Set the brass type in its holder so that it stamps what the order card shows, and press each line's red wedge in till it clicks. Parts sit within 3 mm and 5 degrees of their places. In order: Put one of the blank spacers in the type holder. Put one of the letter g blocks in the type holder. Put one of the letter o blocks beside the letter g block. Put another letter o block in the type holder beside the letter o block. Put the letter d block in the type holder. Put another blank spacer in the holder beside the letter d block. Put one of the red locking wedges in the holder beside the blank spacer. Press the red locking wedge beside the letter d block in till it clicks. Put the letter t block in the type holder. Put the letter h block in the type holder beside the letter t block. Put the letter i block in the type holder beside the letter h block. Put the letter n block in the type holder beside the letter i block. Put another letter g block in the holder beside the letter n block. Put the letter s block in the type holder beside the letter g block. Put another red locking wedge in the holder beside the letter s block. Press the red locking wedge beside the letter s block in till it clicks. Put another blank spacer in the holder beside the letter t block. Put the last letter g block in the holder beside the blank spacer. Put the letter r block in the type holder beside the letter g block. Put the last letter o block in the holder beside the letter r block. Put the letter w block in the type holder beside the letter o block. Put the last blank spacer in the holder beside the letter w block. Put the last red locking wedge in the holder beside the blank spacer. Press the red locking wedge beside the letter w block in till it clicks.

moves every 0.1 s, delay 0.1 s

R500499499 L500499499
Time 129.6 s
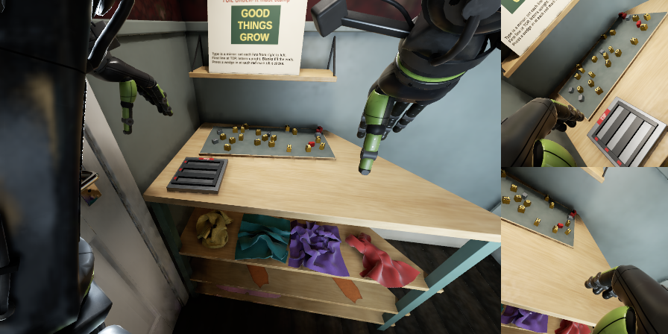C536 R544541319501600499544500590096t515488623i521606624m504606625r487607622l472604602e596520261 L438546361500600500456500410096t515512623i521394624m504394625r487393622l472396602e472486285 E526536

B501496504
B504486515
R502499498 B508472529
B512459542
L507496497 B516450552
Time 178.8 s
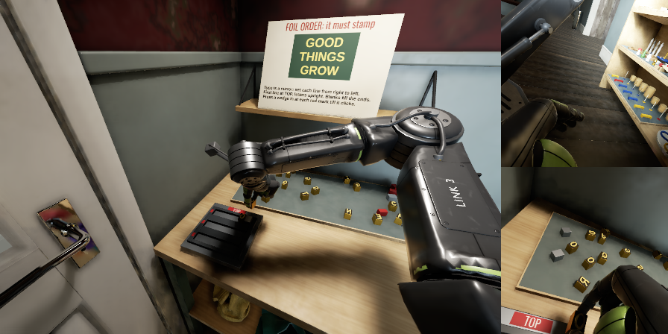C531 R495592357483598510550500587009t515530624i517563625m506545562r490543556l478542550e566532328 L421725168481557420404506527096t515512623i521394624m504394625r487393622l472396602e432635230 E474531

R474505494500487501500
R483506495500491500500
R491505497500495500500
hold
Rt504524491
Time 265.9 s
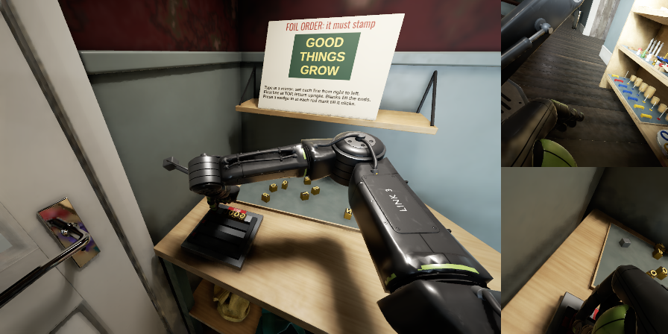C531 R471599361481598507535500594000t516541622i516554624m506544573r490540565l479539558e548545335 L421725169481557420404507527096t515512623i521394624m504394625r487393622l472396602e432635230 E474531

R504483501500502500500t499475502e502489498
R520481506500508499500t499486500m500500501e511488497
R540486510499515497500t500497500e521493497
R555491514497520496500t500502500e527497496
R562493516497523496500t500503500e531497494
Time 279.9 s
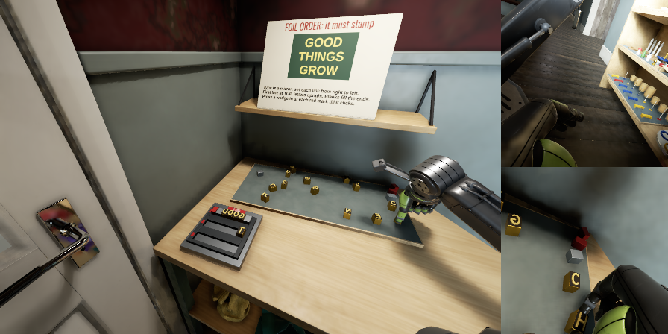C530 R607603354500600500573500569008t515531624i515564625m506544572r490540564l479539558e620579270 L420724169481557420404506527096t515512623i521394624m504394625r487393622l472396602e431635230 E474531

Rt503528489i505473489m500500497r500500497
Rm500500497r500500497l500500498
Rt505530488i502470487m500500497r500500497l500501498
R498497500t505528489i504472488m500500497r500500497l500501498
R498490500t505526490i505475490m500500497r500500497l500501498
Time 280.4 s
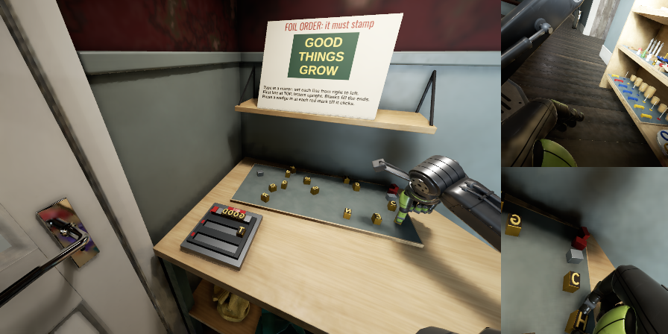C530 R607603354500600499573500569008t515531624i516564625m506544568r490540560l479540554e620579270 L420724169481557420404506527096t515512623i521394624m504394625r487393622l472396602e431635230 E474531

R496481501t503523492i503478492m500500497l500501498
R485476499500499500500t504521493i499479492m500500497r500501498l500501498
R472475498500498500500t507525490i496474488l500501498e498491517
R459480496500496500500t508524491i502475490m500501498e496490521
R449486495500495500500t506522492i500478491r499501499
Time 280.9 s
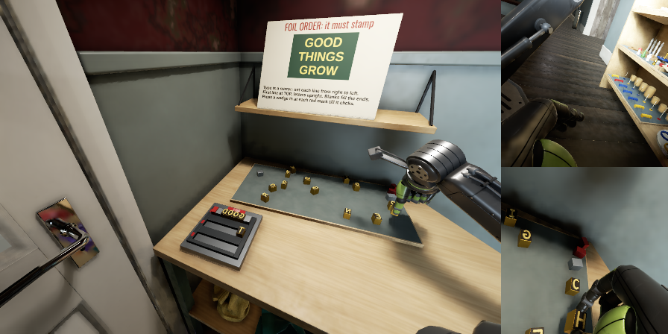C530 R596592353500600500570500571007t514532624i524563626m506544564r490541557l478542551e619575277 L420725169481557420404506527096t515512623i521394624m504394625r487393622l472396602e431635230 E474531

R444493495499494500500t507525490i496475489
R443496495499494500500t507527489i498473488r499501499
R443498495499494500500t507526490i501474489r500502499
R444499495500494500500t505524491i501476491
R444498495500494500500t503523491i503479492
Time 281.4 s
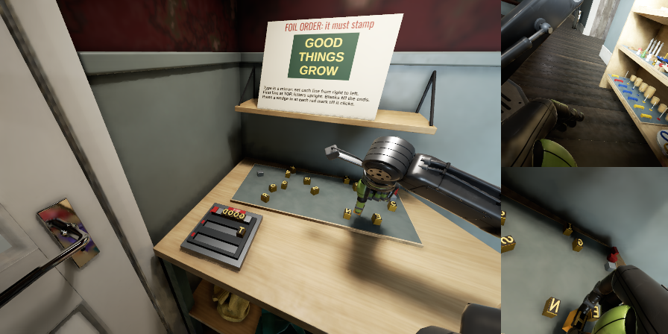C530 R567591350501600500562500578008t520531624i515563625m506545563r490543556l478542551e615561292 L420725169481557420404506527096t515512623i521394624m504394625r487393622l472396602e431635230 E474531

R444497495500494501500t499520493i503482494
R443498495499494501500t498518494i503483494e472463536
R443499495499494500500t498517494i503484494e466461536
R443498495500494500500t498516495i502484495e461465535
R443499494500494501500e457470532
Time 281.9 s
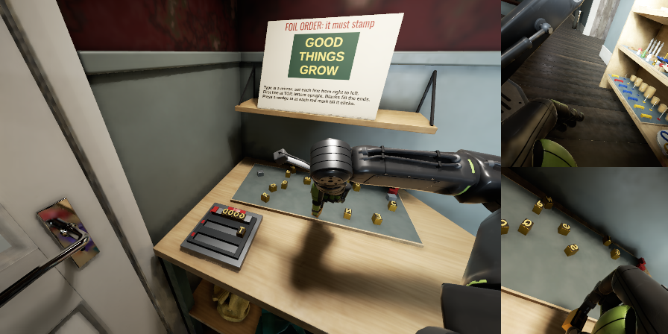C531 R537590347501600500553500585008t519531624i515565625m506545563r490543556l478542551e598542312 L420725169481557420404506527096t515512623i521394624m504394625r487393622l472396602e431635230 E474531

R443499495500494501500t499520493i503479493e453472529
R444499495500494501500i504479492
R444499494500494500500t500521492i504478492
R445500493500494500500t500521493i504479493
R449501494500494501500e451487513
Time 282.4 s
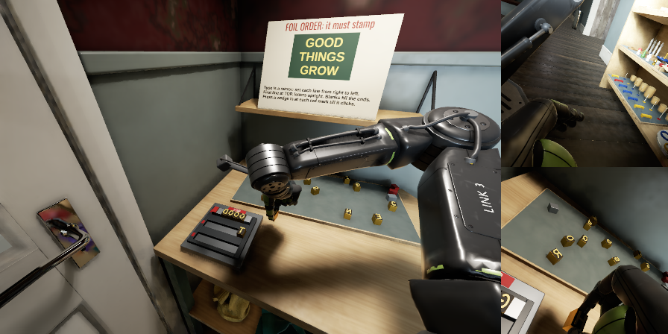C531 R507590344501600500544500590008t518531624i516564625m506545563r490543556l478542551e571530326 L420725169481557420404506527096t515512623i521394624m504394625r487393622l472396602e432635230 E474531

R454502495500495501500t500522492i503478492e456490509
R461502496500496501500e462496507
R468504496500497500500t501520493
R477505497500497500500i503479493
R486507498t501519494i503480493
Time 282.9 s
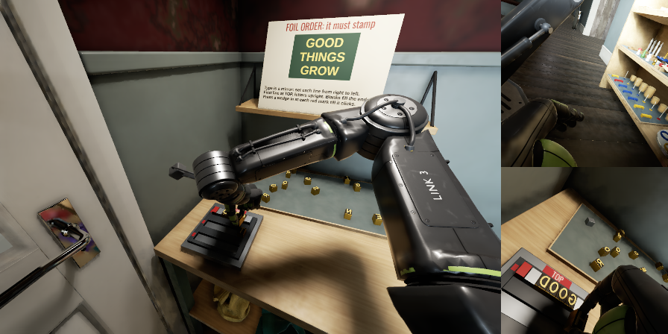C531 R487593342501600499537500593008t516532624i515565625m506545563r490543556l478542551e552528330 L421725169481557420404507527096t515512623i521394624m504394625r487393622l472396602e432635230 E474531

R494504499500499501500t501518494
Ri503481493
Rt500517495i503481494
hold
hold
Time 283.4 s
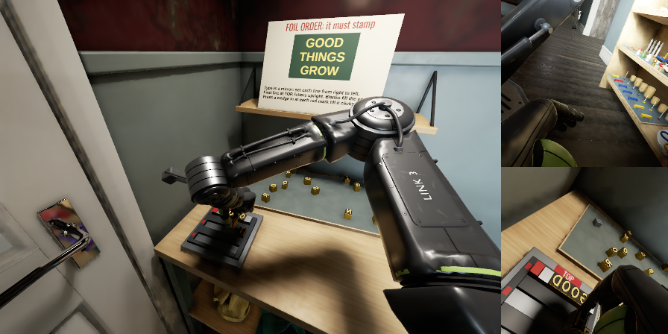C531 R486594342500600499537501593008t516531624i515564625m506545563r490543556l478542551e550529330 L421725169481557420404507527096t515512623i521394624m504394625r487393622l472396602e432635230 E474531

hold
Rt501517495i503483495
R502499499t501515495i503484495
Ri503485495
Rt501513496
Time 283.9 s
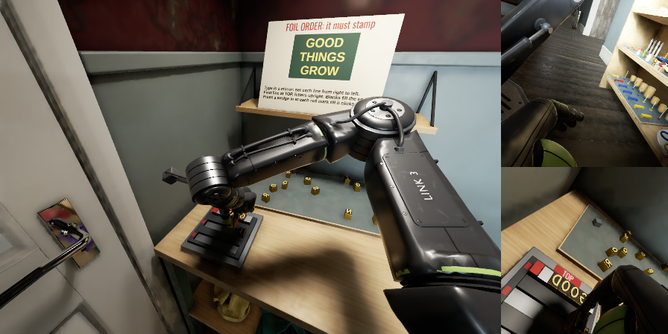C531 R486594342500600499537501593009t516531624i516564626m506545563r490543556l478542551e551529330 L421725169481557420404507527096t515512623i521394624m504394625r487393622l472396602e432635230 E474531

Ri501486496
Rt501517495i502483495
R500502499t501519494i502482494
R501508499500502500500t501518494
R501513499t501516495i503483494
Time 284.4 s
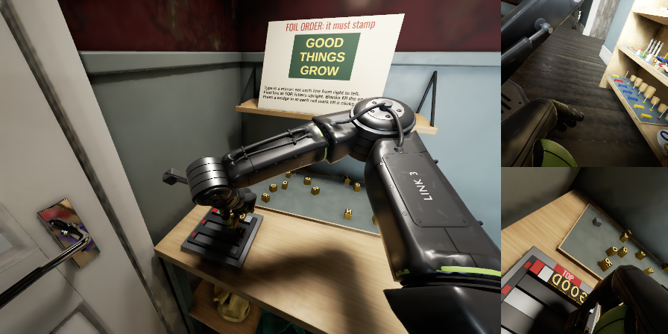C531 R486596342500600499538501593008t515531624i515564625m506545563r490543556l478542551e550530330 L421725169481557420404507527096t515512623i521394624m504394625r487393622l472396602e432635230 E474531

R501512500t501515495i503484495
R502509500i503485495
R502506499i502485495
R502505499
R503503499t501518494i502482494
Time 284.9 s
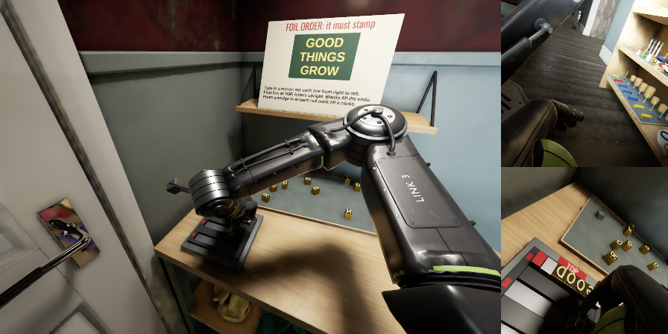C531 R487601342500600499538500592009t515531624i516564625m506545563r490543556l478542551e550532331 L421725169481557420404507527096t515512623i521394624m504394625r487393622l472396602e432635230 E474531

Rt502519494i503481494
R501501499
Ri503482494
Rt501517495
hold
R501500500t501516495i502483494
Ri501484495
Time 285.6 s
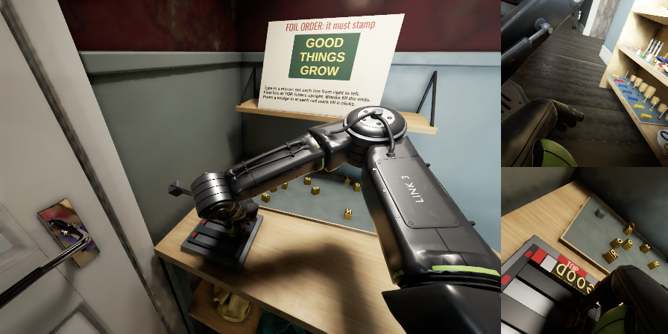C531 R487602342500600500538500592009t515531624i516564625m506545563r490543556l478542551e550533332 L421725169481557420404507527096t515512623i521394624m504394625r487393622l472396602e432635230 E474531

Rt501509498i501491498
Rt500501500i501499500
R500499499t500498500i501502500
R500498499t500497500i500504500
R501493500t500492500i500508500m500499502r500499502l500499501
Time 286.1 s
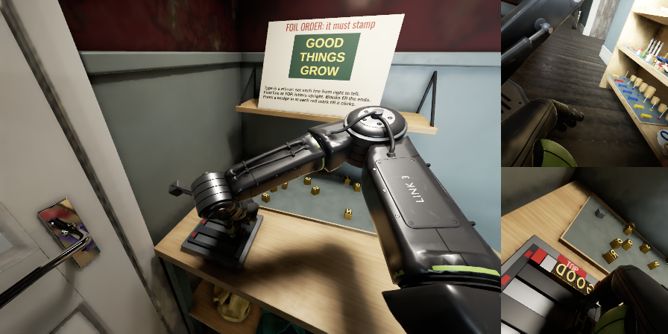C531 R487602342500600499538500592012t515529625i516566626m506545563r490543556l478542551e550533332 L421725169481557420404507527096t515512623i521394624m504394625r487393622l472396602e432635230 E474531

R502484501m500499506r500498504l500498504
R510479505500500499500t500495500i500504500r500497505l500499503e512489494
R525481515500499496500i499500500m500500506r500499506l501499505e525490493
R540486525500498494500m500500506e538497492
R550491532499498492500r500500504l500500503e544503491
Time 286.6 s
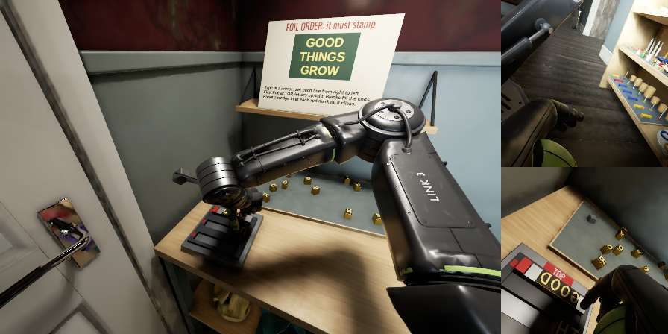C530 R495594346504600499537499593021t515522625i515572626m506543570r490540562l478540556e561529329 L421725169481557420404507527096t515512623i521394624m504394625r487393622l472396602e432635230 E474531

R555495536499498491500l500500502e545508489
R557497538500497491500r500500502l500500502e543510487
R557498537500497490500e540511486
R556498535500497490500r500500501e537511485
R556499534500497491500l501499501e532512485
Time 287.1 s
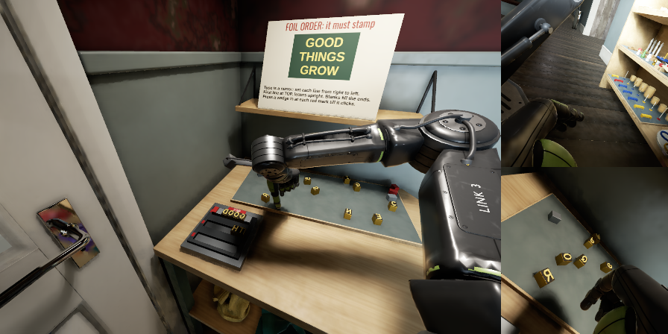C531 R525592365520598498532495595021t515521625i515572626m506543574r490541566l478540559e583534322 L420725168481556420404506527096t515512623i521394624m504394625r487393622l472396602e432635230 E474531

R556499534500497491500e530513485
R556500535501496490500e524517488
R555500536501496490500e522519489
R555500536501497490500e518517490
R554500536501497491500e514517492
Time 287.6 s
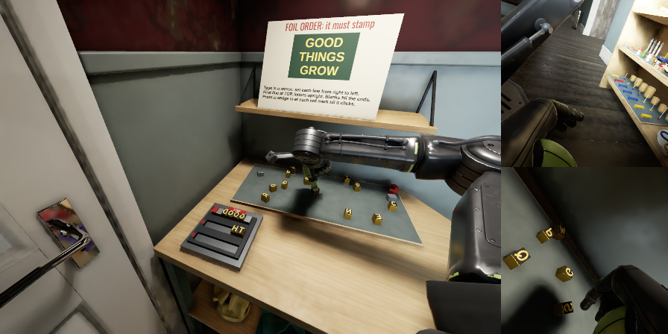C531 R556593384537593499525491596021t515521625i515572626m506543574r490540566l479539560e596543315 L420725169481556420404506527096t515512623i521394624m504394625r487393622l472396602e431635229 E474531

R551500535501496491500
R547502532501497492500
R540503528501497493500
R533505523501497494500
R525506517501498495500
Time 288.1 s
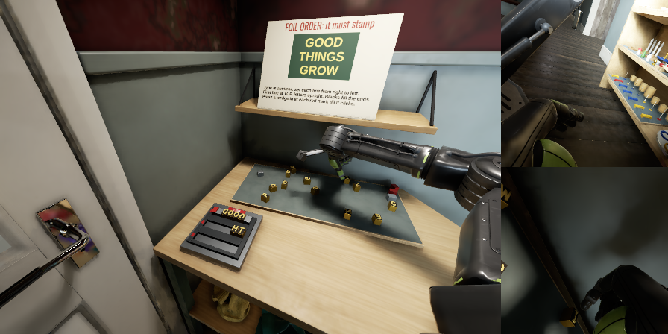C531 R583594401550587501518488598021t515521625i515572626m506543574r490540566l479539560e599548313 L420725169481557420404506527096t515512623i521394624m504394625r487393622l472396602e431635230 E474531

R517506511501498497500
R509505506501499498500
R503502502
hold
hold
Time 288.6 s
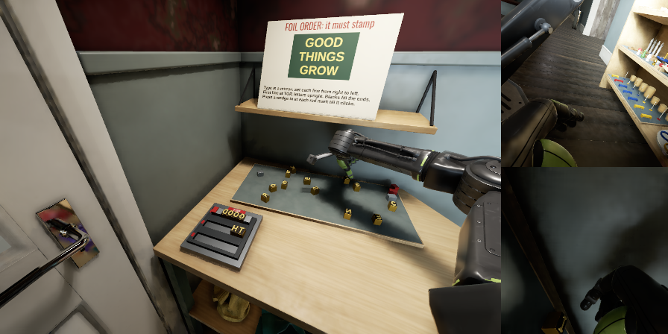C531 R590597405553585503516487598021t515521625i515572626m506543574r490540566l479539560e599549313 L420725168481557420404506527096t515512623i521394624m504394625r487393622l472396602e431635229 E474531

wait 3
R498499500
hold
R498498499
hold
hold
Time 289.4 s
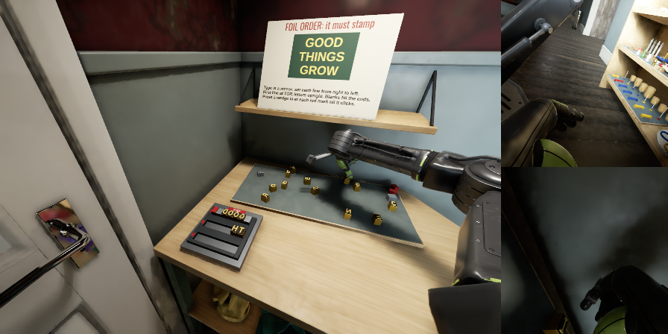C531 R589597405553585503516487598021t515521625i515572626m506543574r490540566l479539560e599549314 L420725168481556420404506527096t515512623i521394624m504394625r487393622l472396602e431635229 E474531

R499509499500499500500
R499519499
R499519499500499500500
R499512499
R499505499
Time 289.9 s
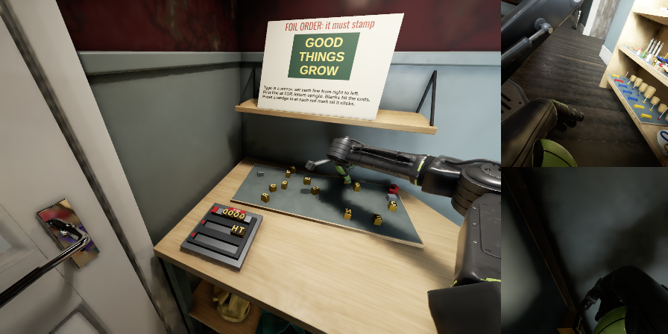C531 R589604405553585503514487598021t515521625i515572626m506543574r490540566l479539560e599551314 L420725168481556420404506527096t515512623i521394624m504394625r487393622l472396602e431635229 E474531

R499501499
hold
hold
Rt500506500i500494500
hold
Rt500506500i500493500
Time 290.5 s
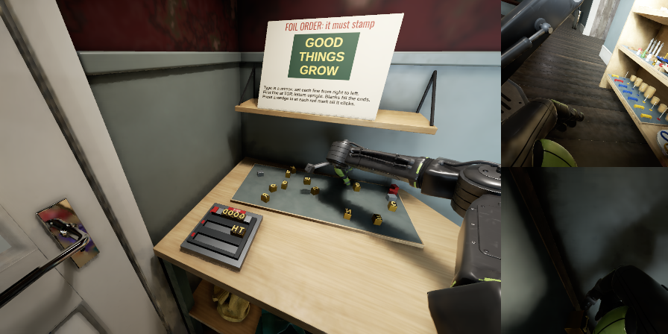C531 R589605405553585504514487598015t515525625i515568626m506543574r490540566l479539560e599551314 L420725168481557420404506527096t515512623i521394624m504394625r487393622l472396602e431635229 E474531

Rt500505500i500494500
Rt500502500i500497500
Rt500509497i501490497r500500499l500500499
Rt501519494i503481493m500500497r500500497l500500497
Rt502522492i504478491l501500497
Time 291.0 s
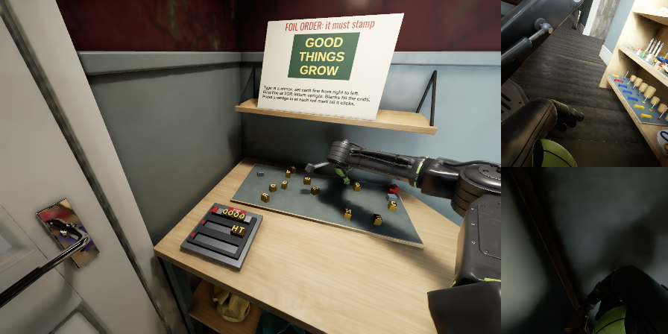C531 R589605405553585503514487598009t515529624i515563625m506543573r490540565l479539559e599551314 L420725168481556420404506527096t515512623i521394624m504394625r487393622l472396602e431635229 E474531

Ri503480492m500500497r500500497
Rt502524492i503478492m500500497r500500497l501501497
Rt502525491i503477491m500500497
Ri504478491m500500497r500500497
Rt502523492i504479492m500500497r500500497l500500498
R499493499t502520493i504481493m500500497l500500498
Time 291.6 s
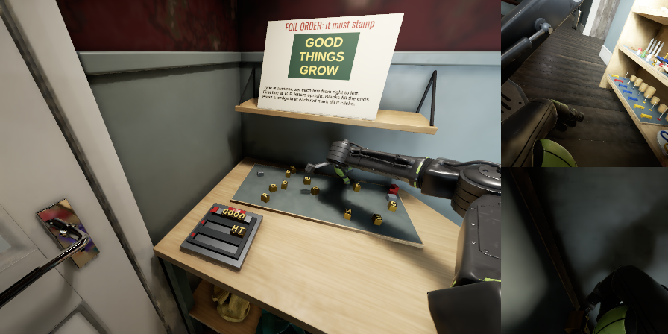C531 R589605405553585503514487598009t515529624i515562625m506544568r490540560l479540554e599551314 L420725168481557420404506527096t515512623i521394624m504394625r487393622l472396602e431635229 E474531

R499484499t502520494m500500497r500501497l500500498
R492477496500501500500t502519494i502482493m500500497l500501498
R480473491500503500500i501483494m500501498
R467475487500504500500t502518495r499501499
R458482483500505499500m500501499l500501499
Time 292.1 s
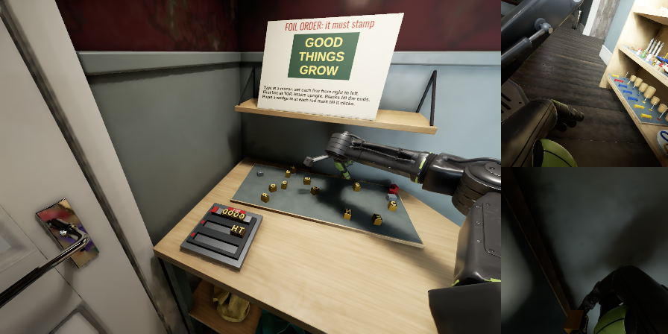C531 R584595403553585502517487598009t515529624i516563625m506544563r491541557l479541551e597549315 L420725168481557420404506527096t515512623i521394624m504394625r487393622l472396602e431635229 E474531

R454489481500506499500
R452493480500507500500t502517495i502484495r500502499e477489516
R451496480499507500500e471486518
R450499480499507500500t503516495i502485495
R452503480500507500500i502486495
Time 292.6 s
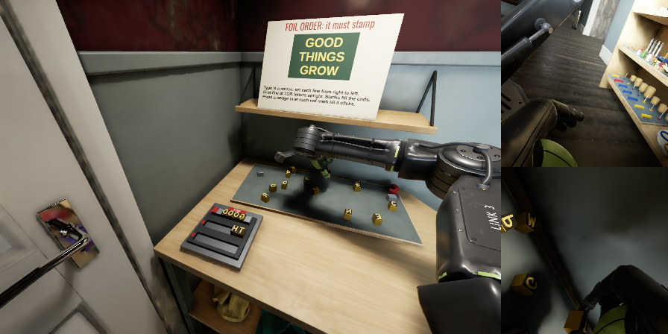C531 R559591392553584496528487595010t515529624i516563625m506545563r490543556l478541551e584543323 L420725168481556420404506527096t515512623i521394624m504394625r487393622l472396602e431635229 E474531

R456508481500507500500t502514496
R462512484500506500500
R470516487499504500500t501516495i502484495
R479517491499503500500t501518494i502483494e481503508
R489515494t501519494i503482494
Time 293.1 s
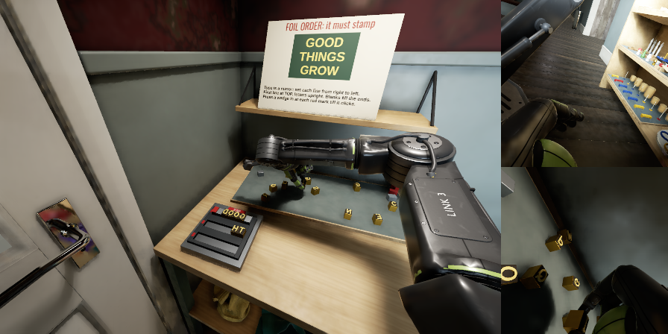C531 R539598384553584491537487592010t516529624i515563625m506545563r490543556l478541551e571544330 L421725168481557420404507527096t515512623i521394624m504394625r487393622l472396602e432635230 E474531

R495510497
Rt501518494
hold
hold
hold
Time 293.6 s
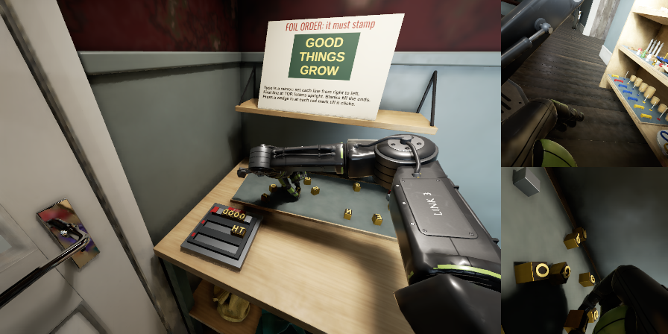C531 R537602383553584490538487591009t516530624i516563625m506545563r490543556l478541551e569545331 L420725168481556420404507527096t515512623i521394624m504394625r487393622l472396602e431635229 E474531

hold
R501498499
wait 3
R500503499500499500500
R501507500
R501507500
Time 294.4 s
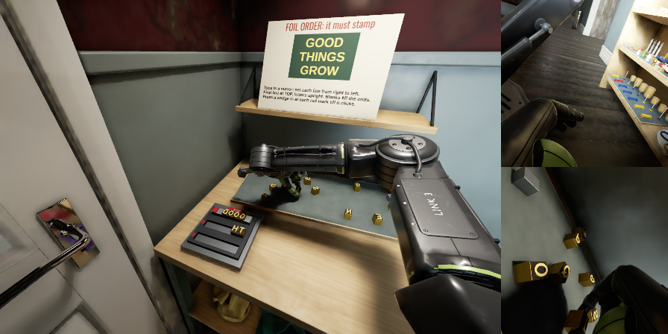C531 R537603383553584490537487592009t516530624i516563625m506545563r490543556l478541551e570546331 L420725168481556420404506527096t515512623i521394624m504394625r487393622l472396602e432635229 E474531

R500504499
R499502499
hold
hold
hold
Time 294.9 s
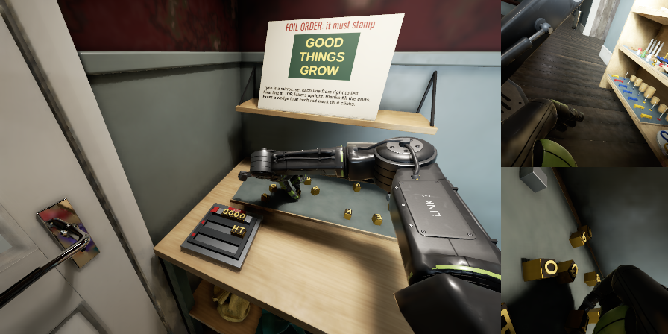C531 R538605383553584490537487592009t515530624i516563625m506545563r490543556l478541551e570547331 L420725169481557420404506527096t515512623i521394624m504394625r487393622l472396602e432635229 E474531

R500499499t501509498i501491498
Rt501500500i500499500
R500498499t500498500i500502500
R500496500t500496500i500504500
R500489499t500493500i500507499m500500502r500499502l500499501
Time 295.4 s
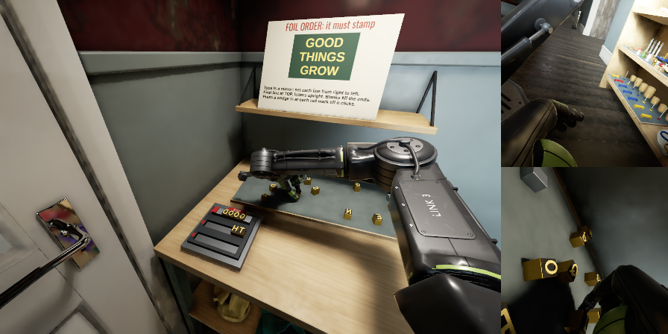C531 R538604383553584490537487592012t515528624i516566626m506545563r490543556l478541551e570547331 L420725168481556420404506527096t515512623i521394624m504394625r487393622l472396602e431635229 E474531

R500480498501500502500t500493500i500507499m500499507r500497503l500499503
R502473498503501509500t500496500i500504500m500498508r500499505l501498506
R504472499504502517500m500499507r500499503l500500504
R505480499504503523500m500500505r500500502l500499503
R506491499505503526500r500501503l500500502e535503482
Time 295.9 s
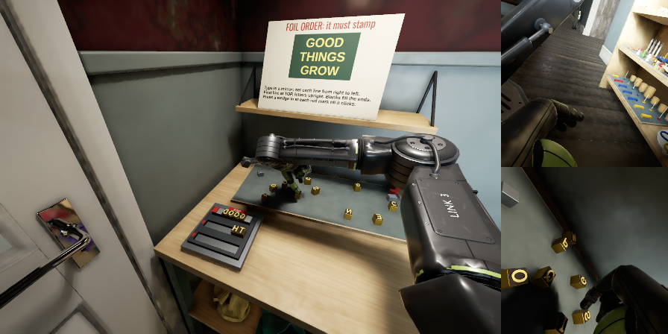C531 R538594383537593493541490591021t515522624i516572626m506543571r490541561l478540556e580544326 L421725169481557420404507527096t515512623i521394624m504394625r487393622l472396602e432635229 E474531

R505501499505502524500i499499500r500501504
R503506499503501520500m500500501l501500502
R502509499502501513500r500500502
R501510499502500508500r500499501l500500502
R500506499501500504500
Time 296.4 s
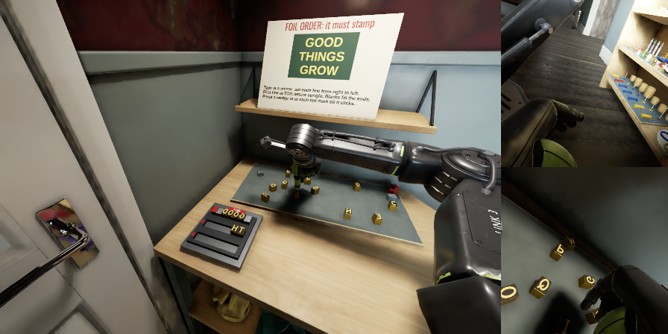C531 R539596383502600499546500589021t515522624i515572626m507543574r490542565l479539558e592549319 L420724169481556420404506527096t515512623i521394624m504394625r487393622l472396602e431635230 E474531

Rr500499501l500500501
Rr500499501
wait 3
R499500500
hold
hold
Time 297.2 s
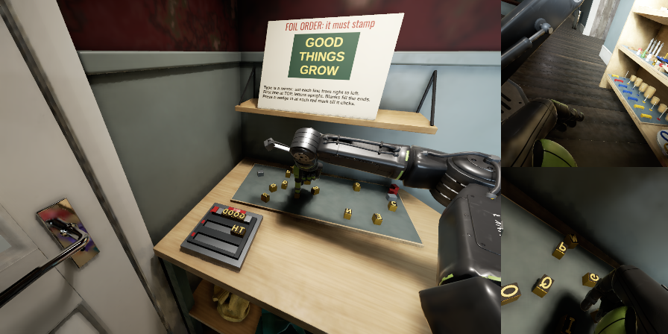C531 R539597383500600499546500589021t515522624i515572626m507543574r490540566l478539560e593549319 L420725169481557420404506527096t515512623i521394624m504394625r487393622l472396602e431635230 E474531

hold
R498507499500498500500
R498513499500497500500
R499514499
R499510499
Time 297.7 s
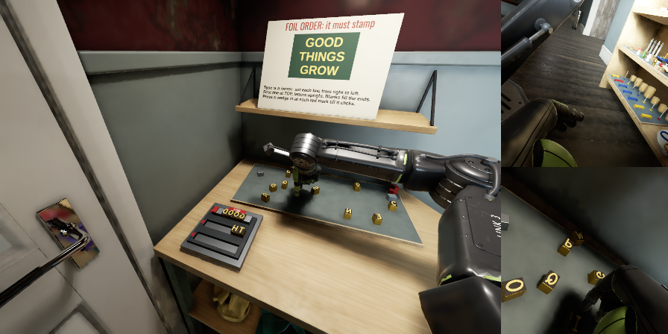C531 R538602383500600499543501590021t515522624i515572626m507543574r490540566l478539560e593550319 L420724168481556420404506527096t515512623i521394624m504394625r487393622l472396602e431635230 E474531

hold
hold
hold
R500499500
Rt500506500i500494500
Rt500510500
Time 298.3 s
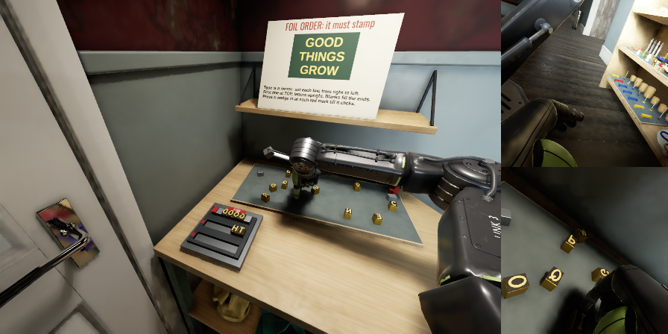C531 R538603383500600499543501590019t515523624i515571626m507543574r490540566l478539560e593551319 L420725169481556420404506527096t515512623i521394624m504394625r487393622l472396602e431635230 E474531

Rt499504500i500493500
Rt500504500i501494500
Rt500505499i501492498
Rt502520494i503480493m500500498r500500497l500500498
Rt503531487i505470486m500500497l501500497
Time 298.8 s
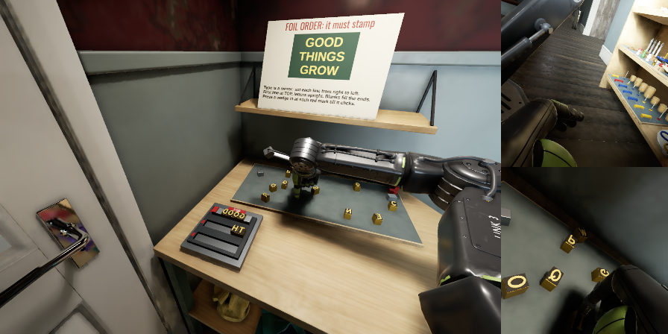C531 R538603383500600499543501590009t515529624i515563625m507543574r490540566l478539559e593551319 L420725168481556420404506527096t515512623i521394624m504394625r487393622l472396602e431635230 E474531

Rt503528489i505474489m500500497r500500497
Rt503527490m500500497r500500497l501501497
Rt503525491i505475490m500500497r500500497
Rt502523492i504477491m500500497r500500497l500500498
R499497499t502519494i504481493m500500497r500500497l500500498
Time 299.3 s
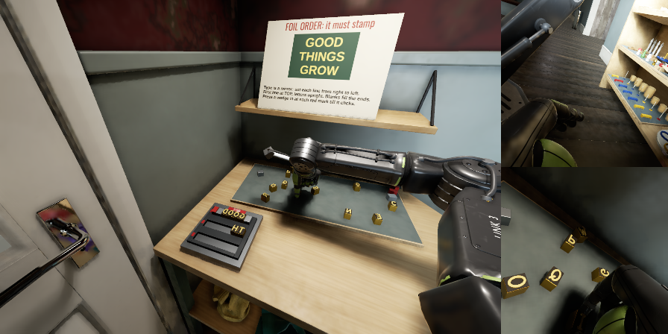C531 R538603383500600499543501590008t515530624i515563625m507544569r490540561l479540555e593551319 L420724168481556420404506527096t515512623i521394624m504394625r487393622l472396602e431635230 E474531

R499489499t502517494i503483494m500500497l500500498
R497481498t502516495i503484495m500500497r500501497l500501498
R489476492t501515496i501485495m500500497l500501498
R479475484500499500500t501517495i502483494e491489505
R468480477t502518495m500501498r499501499l500501499e486486508
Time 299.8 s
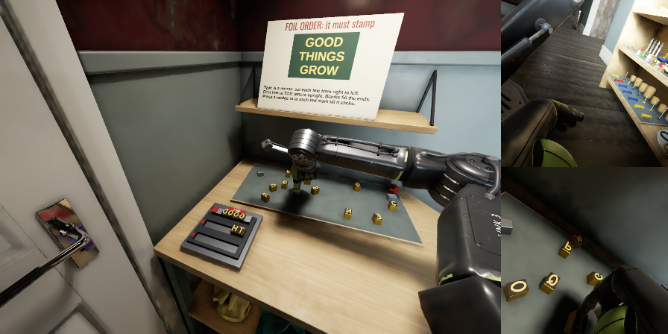C531 R534595380500600500543500590009t515529624i515563625m507544564r491541557l478541552e591548320 L420725169481557420404506527096t515512623i521394624m504394625r487393622l472396602e431635230 E474531

R461486472500499500500l500501499e480486511
R457492470t502517495r499501499
R457494470500498500500
R456496470t501516495i502484495r500502499
R455497470
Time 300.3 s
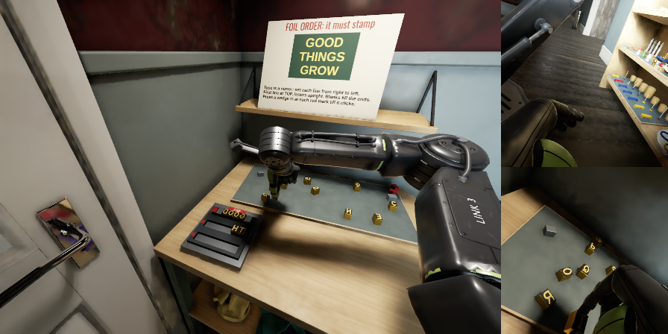C531 R512590365500600500541500591009t515530624i515563625m507545563r490542556l478542551e578542327 L420725169481557420404506527096t515512623i521394624m504394625r487393622l472396602e431635230 E474531

R455499470499499500500e460489513
R457500470499498500500e459483509
R461501473t501515495i502485495e460481505
R465503476500499500500e462484503
R470505480e466485500
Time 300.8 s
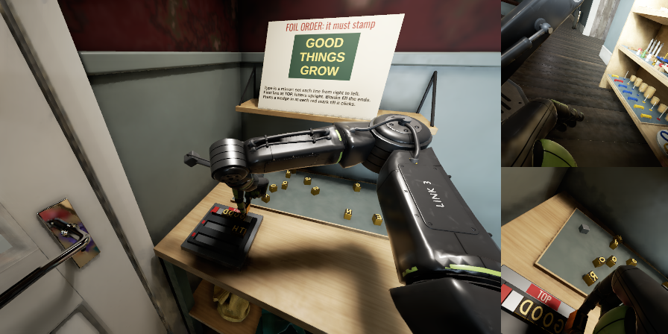C531 R490591350500600500539500592009t515530624i515563625m507545563r490543556l478542551e557535331 L421725169481557420404507527096t515512623i521394624m504394625r487393622l472396602e432635230 E474531

R476504483500499500500t502516495i503484494e473490500
R483504487t502517495i503483494e481497501
R489505491t502518495e487501501
R495503496t501520493i503480493
Rt501521493
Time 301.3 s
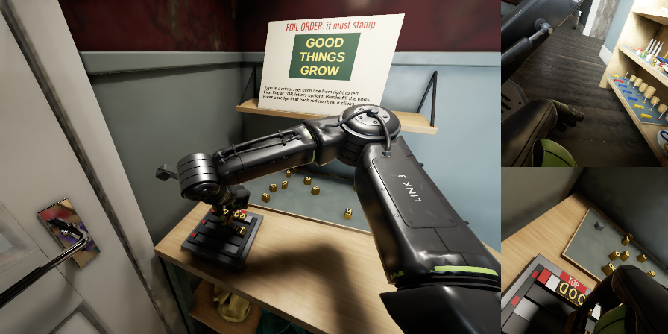C531 R482594344501600500538500592009t515530624i515563625m507545563r490543556l478542551e547532332 L421725168481557420404507527096t515512623i521394624m504394625r487393622l472396602e432635230 E474531

Rt502521493
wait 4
R501499500
hold
Rt502519493i503481493
R501499499
hold
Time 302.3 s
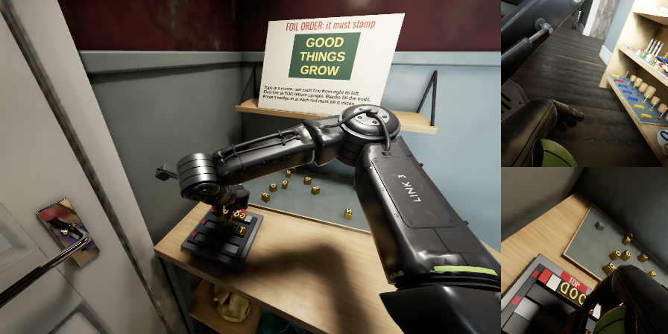C531 R482594344500600500538500592009t515530624i515563625m507545563r490543556l478542551e547532332 L421725169481557420404507527096t515512623i521394624m504394625r487393622l472396602e432635230 E474531

R501503499
R501509499t502520494i503480493
R501512499
R500511499
R501509498
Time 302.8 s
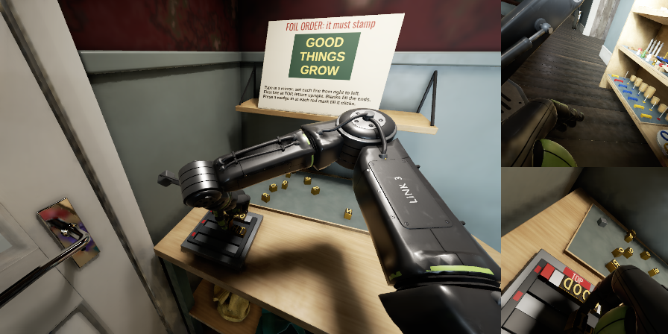C531 R482599344500600500538500592009t515530624i515563625m507545563r490543556l478542551e546535332 L421725169481557420404507527096t515512623i521394624m504394625r487393622l472396602e432635230 E474531

R502507498
R503504499
R503503499t502518494i503481494
R502502499
R501501499i503482494
